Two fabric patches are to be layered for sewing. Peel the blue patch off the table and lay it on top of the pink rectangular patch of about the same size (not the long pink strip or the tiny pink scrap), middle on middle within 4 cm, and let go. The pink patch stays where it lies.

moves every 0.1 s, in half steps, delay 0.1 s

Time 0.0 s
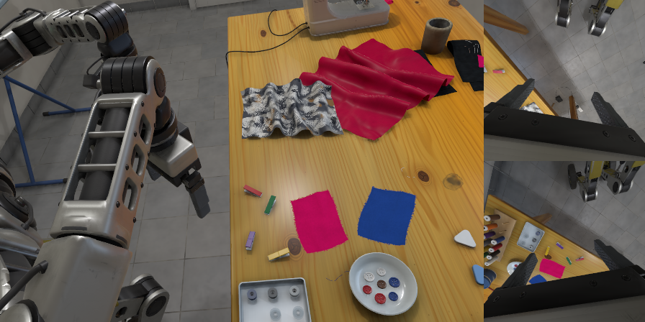C547 R462608343500600500427500568110e452570273 L429622414500600500427500568110e370586451

hold
R502500500
R512500502504506500500
R526500503508512500500
R544502505514520500500e502524492
R562504505518528498500e504532492
R576510504520534498500e508544494
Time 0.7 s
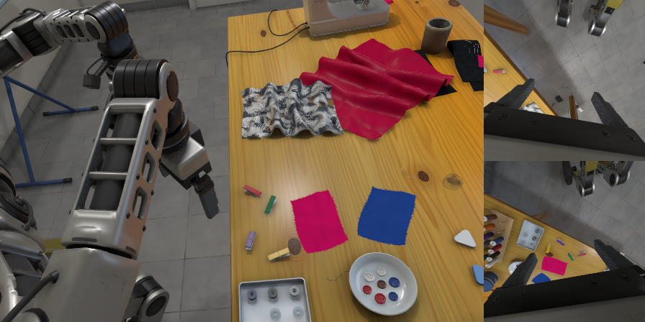C547 R467609343500600506433496574110e453573272 L429622414500600500427500568110e370586451

R590518502520538500500e512550498
R604528498520542502500e518558506
R610540496520546502500e522564510
R614556498516548502500e522570518
R614568502512548504500e529566531
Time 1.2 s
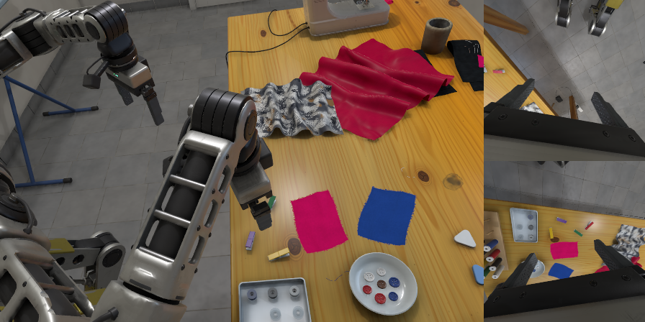C547 R496616343505597526470477593110e458592274 L429622414500600500427500568110e370586451

R608582506506546504500e529558541
R602586514500542502500e533554555
R594588520494538500500e533542561
R584584524488534498500e533532569
R576572526484530494500e531522573
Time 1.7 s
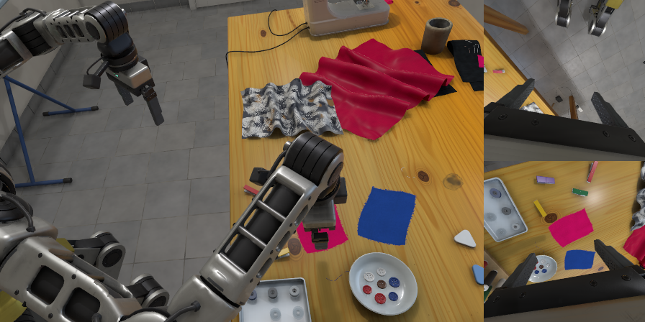C547 R524639347512597523509476597110e467605289 L429622414500600500427500568110e370586451

R567558527480524490500e529510575
R562540525478520488500e525502575
R556524523478518484500e521496568
R550510519478514482500e515492560
R544498513480510482500e511488550
